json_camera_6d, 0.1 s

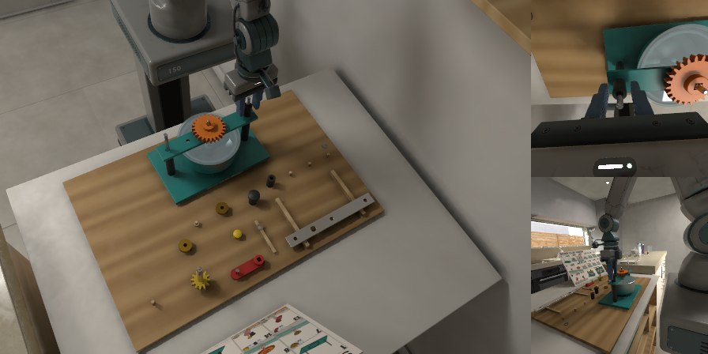R -41 -166 1009, -11 49 87, -83 44 -35, 32. Base. Camera 954, 11 -49 -87
{"arm": {"position": [-0.041, -0.166, 1.009], "rotation": [0.549, 0.754, -0.360, -0.829, 0.438, -0.348], "gripper": 0.032}, "base": [0.000, 0.000, 0.000]}

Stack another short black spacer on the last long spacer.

{"arm": {"position": [-0.040, -0.168, 1.006], "rotation": [0.549, 0.754, -0.360, -0.829, 0.438, -0.348], "gripper": 0.032}, "base": [0.000, 0.000, 0.000]}
